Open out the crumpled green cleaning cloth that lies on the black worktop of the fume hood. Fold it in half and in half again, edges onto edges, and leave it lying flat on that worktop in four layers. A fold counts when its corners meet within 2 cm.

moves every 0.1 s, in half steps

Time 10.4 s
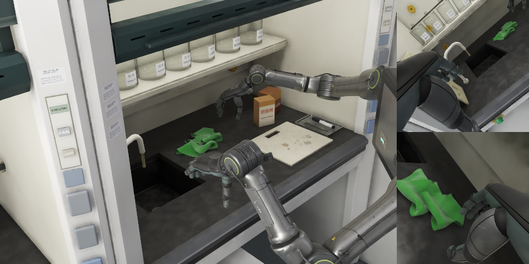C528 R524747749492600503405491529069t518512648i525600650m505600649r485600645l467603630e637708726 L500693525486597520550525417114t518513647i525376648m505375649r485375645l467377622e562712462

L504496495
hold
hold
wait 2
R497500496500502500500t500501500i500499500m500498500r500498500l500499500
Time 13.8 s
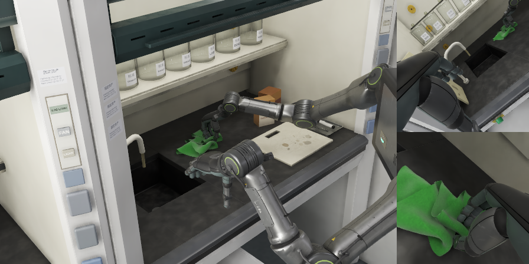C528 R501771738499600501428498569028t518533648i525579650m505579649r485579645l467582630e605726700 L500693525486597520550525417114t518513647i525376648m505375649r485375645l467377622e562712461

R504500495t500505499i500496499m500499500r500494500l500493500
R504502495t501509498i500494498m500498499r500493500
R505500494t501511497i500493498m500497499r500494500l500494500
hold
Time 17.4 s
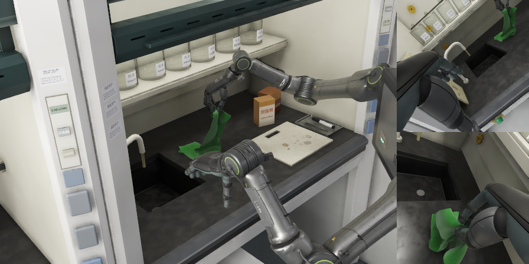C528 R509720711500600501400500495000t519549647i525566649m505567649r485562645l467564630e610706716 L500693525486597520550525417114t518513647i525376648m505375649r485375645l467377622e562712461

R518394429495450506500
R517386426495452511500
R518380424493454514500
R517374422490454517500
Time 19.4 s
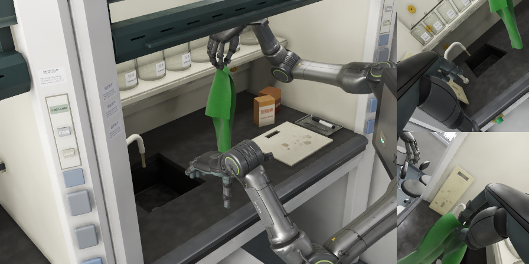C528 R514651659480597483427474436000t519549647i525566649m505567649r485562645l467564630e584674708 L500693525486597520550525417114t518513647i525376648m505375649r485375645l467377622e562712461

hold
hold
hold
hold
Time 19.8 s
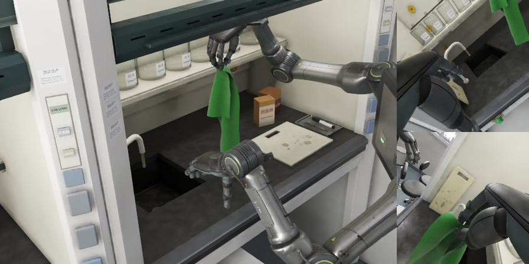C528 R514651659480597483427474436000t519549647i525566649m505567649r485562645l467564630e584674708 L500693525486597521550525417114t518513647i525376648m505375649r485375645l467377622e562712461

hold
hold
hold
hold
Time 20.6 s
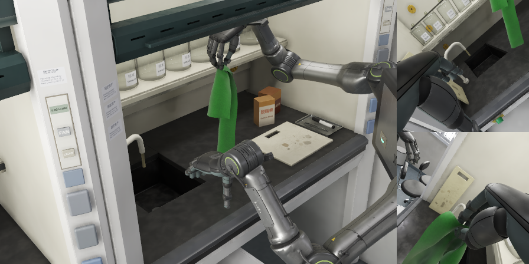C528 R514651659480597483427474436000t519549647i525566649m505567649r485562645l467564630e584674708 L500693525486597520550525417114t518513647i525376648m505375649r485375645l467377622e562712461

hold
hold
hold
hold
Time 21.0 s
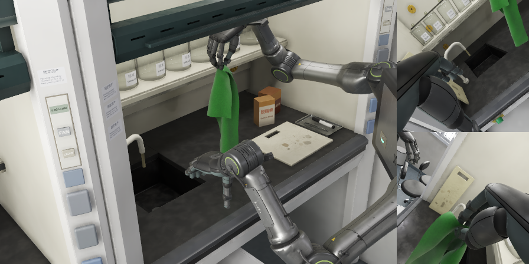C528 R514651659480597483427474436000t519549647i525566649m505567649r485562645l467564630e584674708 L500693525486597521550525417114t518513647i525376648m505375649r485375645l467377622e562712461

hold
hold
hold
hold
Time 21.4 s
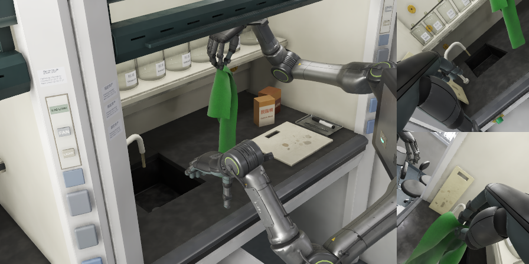C528 R514651659480597483427474436000t519549647i525566649m505567649r485562645l467564630e584674708 L500693525486597521550525417114t518513647i525376648m505375649r485375645l467377622e562712461

hold
hold
hold
hold
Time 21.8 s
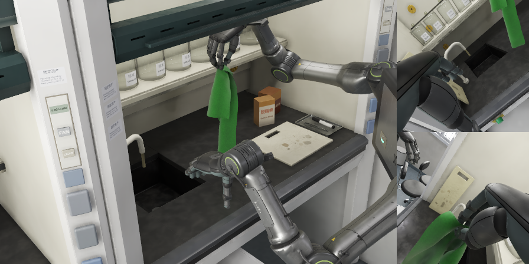C528 R514651659480597483427474436000t519549647i525566649m505567649r485562645l467564630e584674708 L500693525486597521550525417114t518513647i525376648m505375649r485375645l467377622e562712461

hold
hold
hold
hold
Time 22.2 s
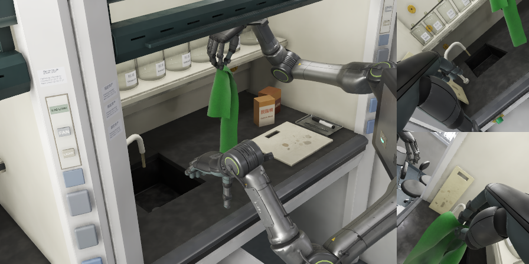C528 R514651659480597483427474436000t519549647i525566649m505567649r485562645l467564630e584674708 L500693525486597521550525417114t518513647i525376648m505375649r485375645l467377622e562712461

hold
hold
hold
hold
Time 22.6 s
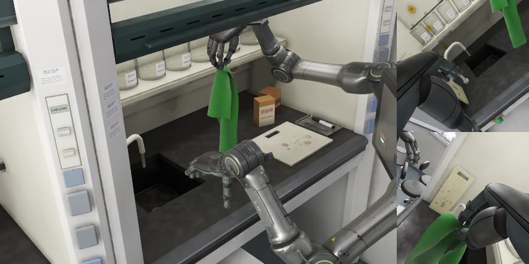C528 R514651659480597483427474436000t519549647i525566649m505567649r485562645l467564630e584674708 L500693525486597521550525417114t518513647i525376648m505375649r485375645l467377622e562712461

hold
hold
hold
hold
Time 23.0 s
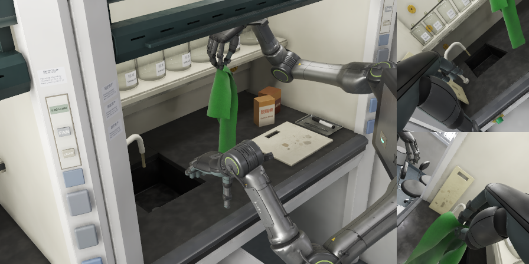C528 R514651659480597483427474436000t519549647i525566649m505567649r485562645l467564630e584674708 L500693525486597521550525417114t518513647i525376648m505375649r485375645l467377622e562712461

hold
hold
hold
hold
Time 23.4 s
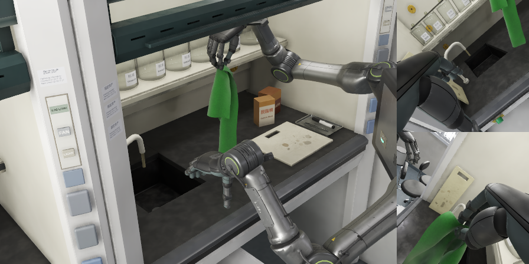C528 R514651659480597483427474436000t519549647i525566649m505567649r485562645l467564630e584674708 L500693525486597521550525417114t518513647i525376648m505375649r485375645l467377622e562712461

hold
hold
hold
hold
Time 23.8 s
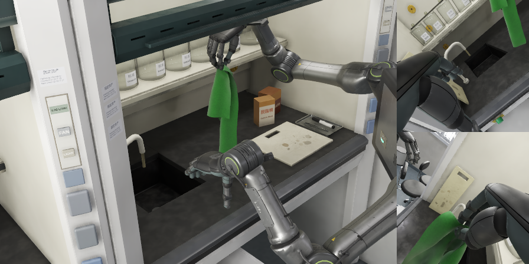C528 R514651659480597483427474436000t519549647i525566649m505567649r485562645l467564630e584674708 L500693525486597521550525417114t518513647i525376648m505375649r485375645l467377622e562712461

hold
hold
hold
hold
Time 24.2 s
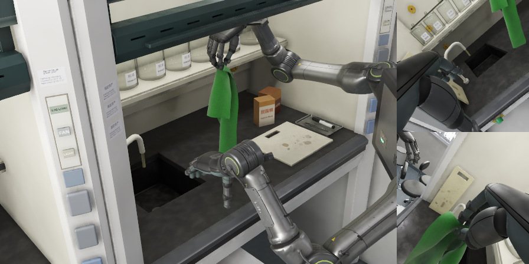C528 R514651659480597483427474436000t519549647i525566649m505567649r485562645l467564630e584674708 L500693525486597521550525417114t518513647i525376648m505375649r485375645l467377622e562712461

hold
hold
hold
hold
R508498502
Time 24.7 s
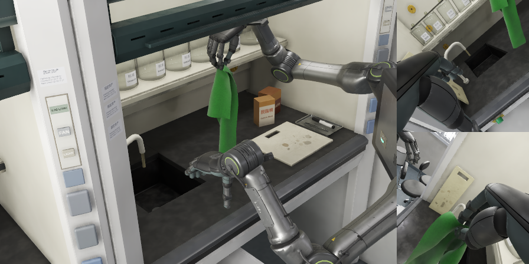C528 R514651659480597483427474436000t519549647i525566649m505567649r485562645l467564630e584674708 L500693525486597521550525417114t518513647i525376648m505375649r485375645l467377622e562712461

R513498506501502498500
R520500514504502497500
R526500519
R534502527504502495500
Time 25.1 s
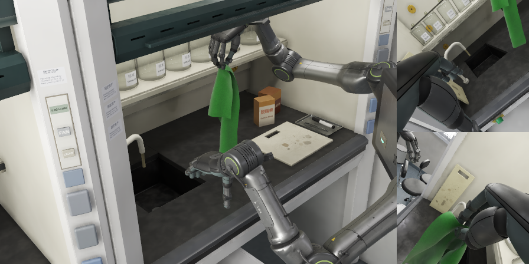C528 R516651661481597484427476437000t519549647i525566649m505567649r485562645l467564630e586673710 L500693525486597521550525417114t518513647i525376648m505375649r485375645l467377622e562712461

R541504535504502495500
R549504541505502494500
R557506549506502492500
R565508555507502490500
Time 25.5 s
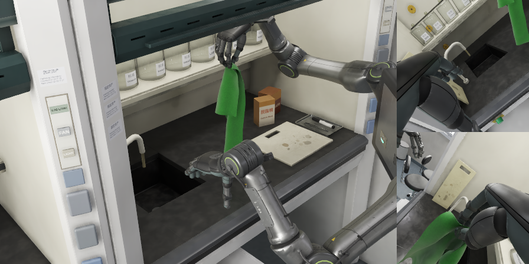C528 R523652668484598487425479437000t519549647i525566649m505567649r485562645l467564630e594671717 L500693525486597521550525417114t518513647i525376648m505375649r485375645l467377622e562712461

R571508562507504490500
R577510567508504488500
R582510571510504489500
R583510572510504489500
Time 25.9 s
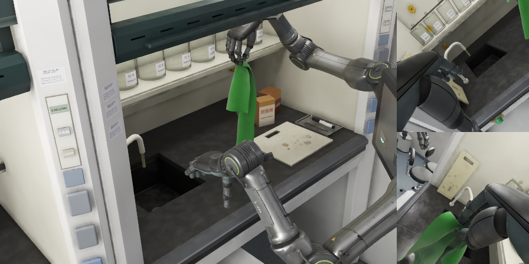C528 R535654679490599491423486438000t519549647i525566649m505567649r485562645l467564630e609666726 L500693525486597521550525417114t518513647i525376648m505375649r485375645l467377622e562712461

R581510569510504489500
R574508563508502488500
R567506555507502490500
R559506549506502492500
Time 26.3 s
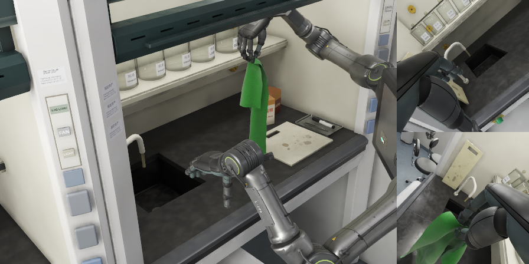C528 R547656690495600496421494439000t519549647i525566649m505567649r485562645l467564630e627659734 L501693525486597521550525417114t518513647i525376648m505375649r485375645l467377622e562712461

R551506542505502494500
R544504534505502494500
R537502529
R528500520504502495500
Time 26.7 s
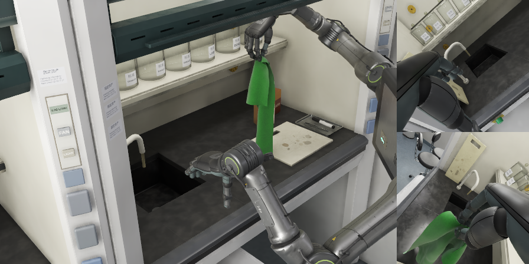C528 R554657697498600499420498439000t519549647i525566649m505567649r485562645l467564630e640651736 L501693525486597521550525417114t518513647i525376648m505375649r485375645l467377622e562712461

R522502515
R510504502
R499506493
R488512479
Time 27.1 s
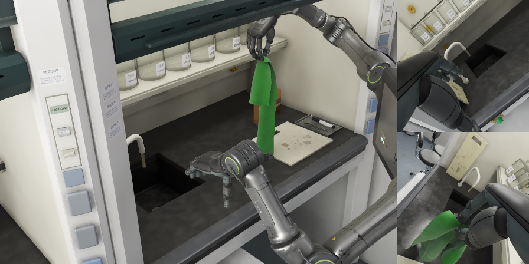C528 R556658699500600500420500440000t519549647i525566649m505567649r485562645l467564630e643649736 L501693525486597521550525417114t518513647i525376648m505375649r485375645l467377622e562712461

R478516467
R467522453499500502500
R456524444
R448526436498500504500
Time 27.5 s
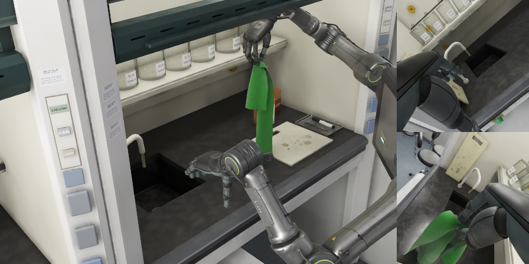C528 R551661693500600500420500440000t519549647i525566649m505567649r485562645l467564630e633657735 L500693525486597520550525417114t518513647i525376648m505375649r485375645l467377622e562712462

R444526432496500505500
R442524431
R443524429497500505500
R443522429497500505500
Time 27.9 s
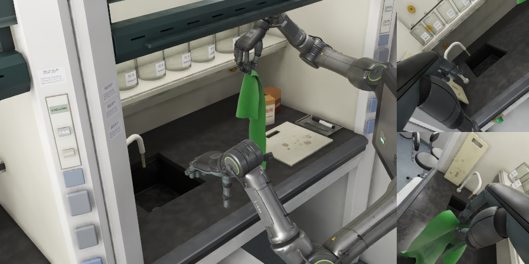C528 R541666682498600498420497440000t519549647i525566649m505567649r485562645l467564630e616669729 L500693525486597520550524417114t518513647i525376648m505375649r485375645l467377622e562712461

R443522429497500505500
R443524429497500505500
R443524429497498507500
R444530430
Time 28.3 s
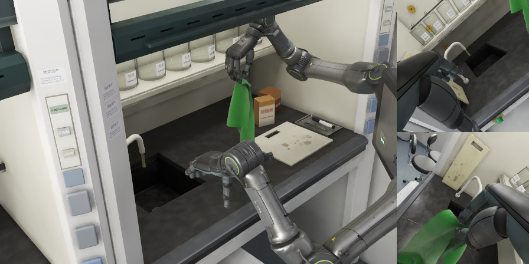C528 R533670672496600497420494440000t519549647i525566649m505567649r485562645l467564630e601679720 L500693525486597520550524417114t518513647i525376648m505375649r485375645l467377622e562712461

R444536432497500505500
R445546433497500505500
R445554433497500505500
R447560433497500505500
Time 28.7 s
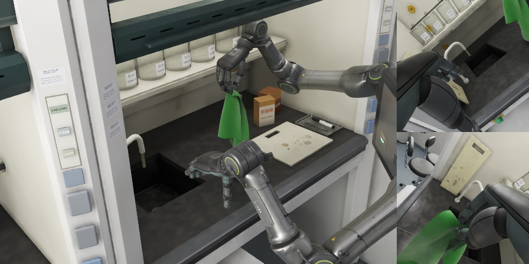C528 R522677660493600495420491440000t519549647i525566649m505567649r485562645l467564630e590690709 L500693525486597520550524417114t518513647i525376648m505375649r485375645l467377622e562712461

R446564435497500505500
R447566438496500505500
R449564439
R455558446498500504500
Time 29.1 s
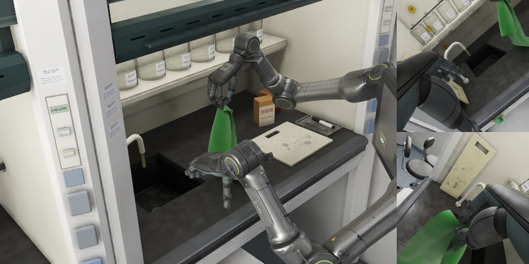C528 R512688650491599493421488440000t519549647i525566649m505567649r485562645l467564630e584702697 L500693525486597520550525417114t518513647i525376648m505375649r485375645l467377622e562712461

R463548452498500504500
R473536463
R481524474
R491514487
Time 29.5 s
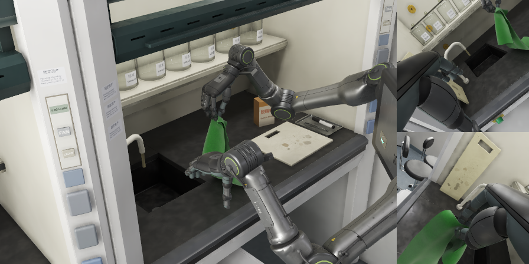C528 R507695643490599492421487440000t519549647i525566649m505567649r485562645l467564630e580709689 L500693525486597521550525417114t518513647i525376648m505375649r485375645l467377622e562712461

hold
R501500498499500502500
hold
hold
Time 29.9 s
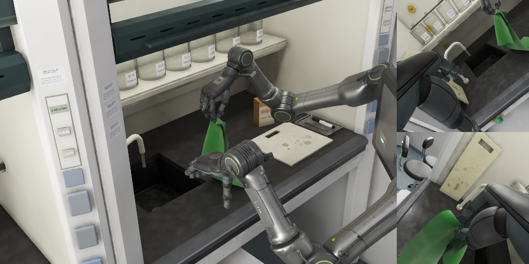C528 R506696643489599492421486440000t519549647i525566649m505567649r485562645l467564630e580709688 L500693525486597521550525417114t518513647i525376648m505375649r485375645l467377622e562712461

hold
hold
hold
R504498502
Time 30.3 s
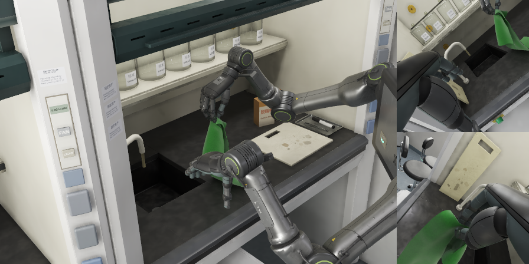C528 R506696642489599492421486440000t519549647i525566649m505567649r485562645l467564630e580710688 L500693525486597521550525417114t518513647i525376648m505375649r485375645l467377622e562712461

hold
hold
hold
R503498499
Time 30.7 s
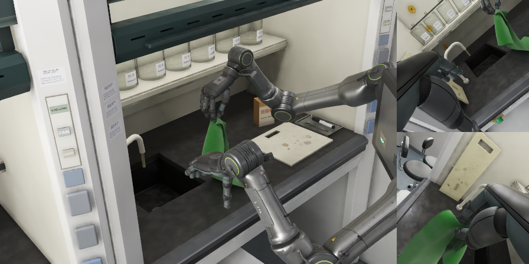C528 R506696643489599491421486440000t519549647i525566649m505567649r485562645l467564630e581710688 L500693525486597521550525417114t518513647i525376648m505375649r485375645l467377622e562712461

hold
hold
hold
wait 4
R496506494
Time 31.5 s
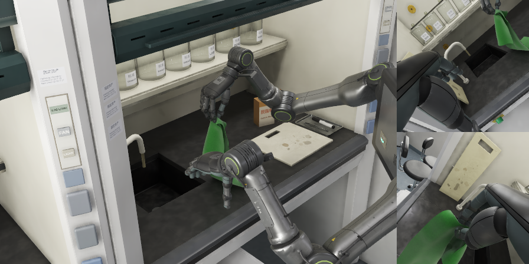C528 R506696643489599492421486440000t519549647i525566649m505567649r485562645l467564630e581710688 L500693525486597521550525417114t518513647i525376648m505375649r485375645l467377622e562712461

R489516486
R478536472
R468552461
R457568451502498501500
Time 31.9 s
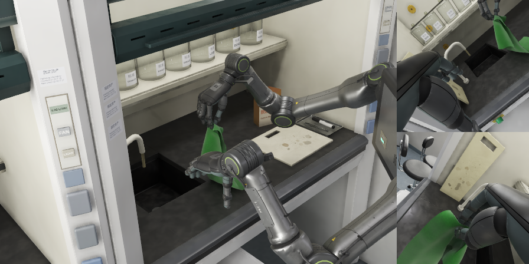C528 R502703638489599491421486440000t519549647i525566649m505567649r485562645l467564630e579713683 L500693525486597520550525417114t518513647i525376648m505375649r485375645l467377622e562712461

R449576443502496501500
R445582439
R444582436499496502500 L503498499
R444580436
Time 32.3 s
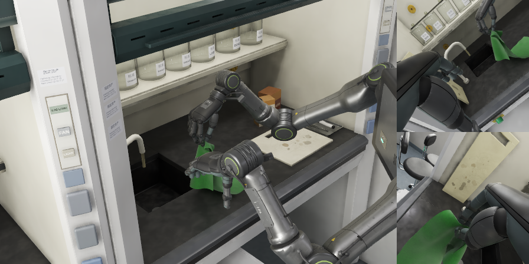C528 R493716629490599491422487438000t519549647i525566649m505567649r485562645l467564630e577721669 L500693525486597520550525417114t518513647i525376648m505375649r485375645l467377622e562712461

R445572439
R447562440498498504500
R447550442497500505500
R449540443497500507500
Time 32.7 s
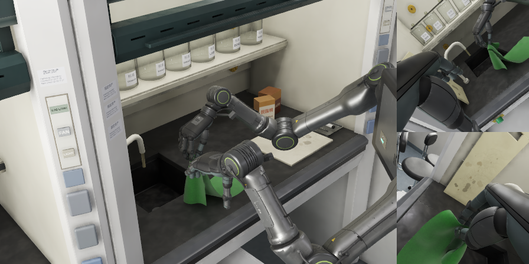C528 R483726619489599490423485438000t519549647i525566649m505567649r485562645l467564630e575725657 L500693525486597520550525417114t518513647i525376648m505375649r485375645l467377622e562712461

R449534443497500507500
R449532443497500507500
R449534443496500509500
R450540446496500509500
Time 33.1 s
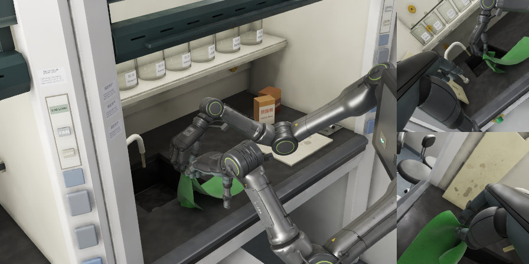C528 R475732609486598488424481438000t519549647i525566649m505567649r485562645l467564630e573725648 L500693524486597521550525417114t518513647i525376648m505375649r485375645l467377622e562712461

R451544449495500511500
R453552449493502510500
R455558450492502512500
R457562451492502512500
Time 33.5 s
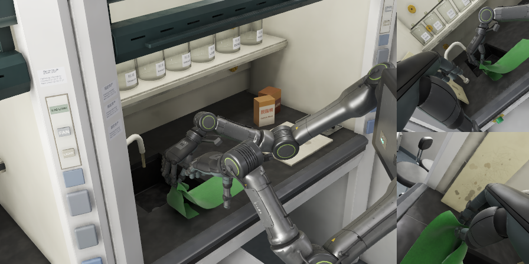C528 R466741601481597485425476439000t519549647i525566649m505567649r485562645l467564630e572725641 L500693524486597521550525417114t518513647i525376648m505375649r485375645l467377622e562712461

R456564453492502512500
R458566454492502512500
R459566455493504510500
R461566455493506510500
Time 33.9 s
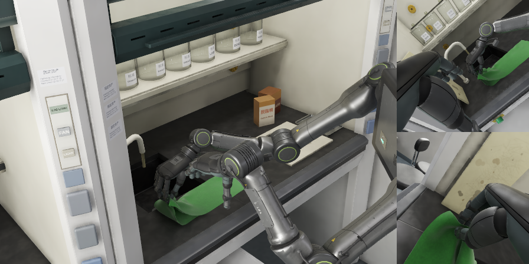C528 R459753593476595481425470441000t519549647i525566649m505567649r485562645l467564630e571725634 L500693524486597521550525417114t518513647i525376648m505375649r485375645l467377622e562712461

R460564457496510509500
R463560461496510509500
R468554465496510509500
R475542473
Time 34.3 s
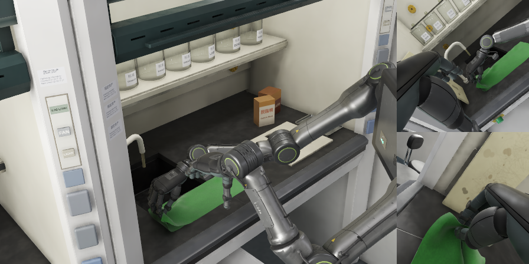C528 R452763586472594480424465445000t519549647i525566649m505567649r485562645l467564630e569723628 L500693524486597521550525417114t518513647i525376648m505375649r485375645l467377622e562712461

R484528482497506505500
R491512491
hold
R502498501
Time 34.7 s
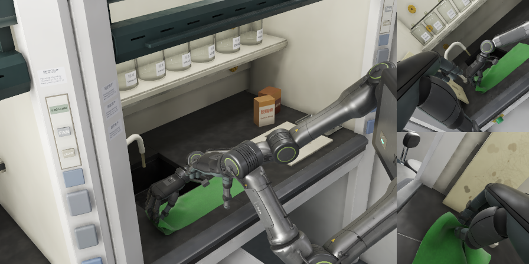C528 R450766584470593480423464447000t519549647i525566649m505567649r485562645l467564630e568720626 L500693524486597521550525417114t518513647i525376648m505375649r485375645l467377622e562712461

hold
hold
hold
hold
R505496503
R505494503
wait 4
Rt499504499i500496499r500501500l500502500
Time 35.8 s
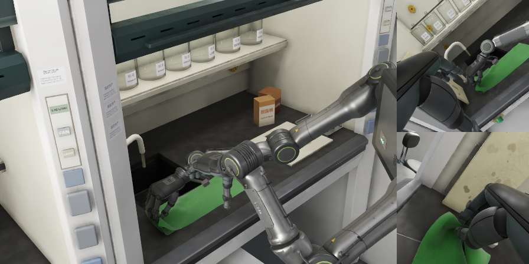C528 R450766584470593480423464447000t519549647i525566649m505567649r485562645l467564630e568720626 L500693524486597521550525417114t518513647i525376648m505375649r485375645l467377622e562712461

R505498503t499498500i500500499m500501500r500505500l500505500
Rt499493501i500503500m500503500r500508500l500507500
R506500501i500502500m500502501r500506500l500506500
R506500501t499491502i500506501m500504501r500506500l500507500
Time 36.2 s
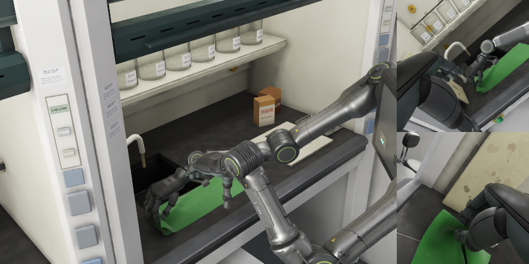C528 R450766584470593480423464447008t518543648i525568649m505569649r485569645l467571630e568721626 L500693524486597521550525417114t518513647i525376648m505375649r485375645l467377622e562712461

R506502501t500496500i500503500m500502500r500503500l500503500
Rt500495500i500505500m500505500r500505500l500505500
R504500502t500500499i500501500m500501500r500501500l500501500
R504500502t500497500i500503500m500503500r500503500l500504500
